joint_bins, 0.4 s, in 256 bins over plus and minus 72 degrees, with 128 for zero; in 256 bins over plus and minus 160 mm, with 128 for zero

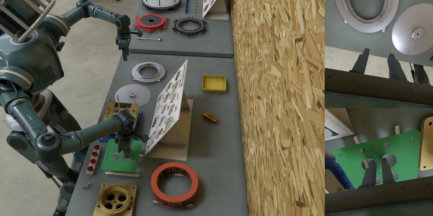R joints 77 48 -87 92 -98 85 -135, 484 -250 899, -4 0 -100, 0 -100 0, 14. L joints 61 78 -60 118 86 -95 38, 373 361 982, 0 0 -100, 0 -100 0, 43. Torso joints 422. Base. Camera 743 -1135 2019, -8 72 -68, 99 10 -1

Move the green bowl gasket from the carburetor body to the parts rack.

126 127 123 124 127 121 126 31 128 128 128 128 128 127 128 100 126 128 128 128
